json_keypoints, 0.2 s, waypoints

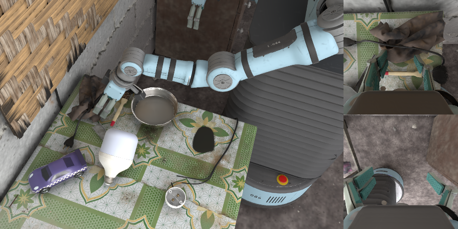R 454 -212 -11, 0 0 -100, 0 -100 0, 120. L 600 353 37, 40 6 -91, 1 -100 -6, 66. Camera 244 949 949, 13 -56 -82, -95 -32 7
{"right": {"points": [454.4, -212.2, 109.1, 454.4, -142.2, -11.0, 454.4, -282.2, -10.9]}, "left": {"points": [552.2, 346.0, 146.6, 600.8, 309.8, 34.3, 599.7, 396.0, 39.3]}}

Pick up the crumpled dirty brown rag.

{"right": {"points": [454.4, -212.1, 108.9, 454.4, -142.2, -11.1, 454.4, -282.2, -11.1]}, "left": {"points": [554.5, 346.6, 141.3, 603.1, 310.4, 29.1, 602.0, 396.6, 34.0]}}
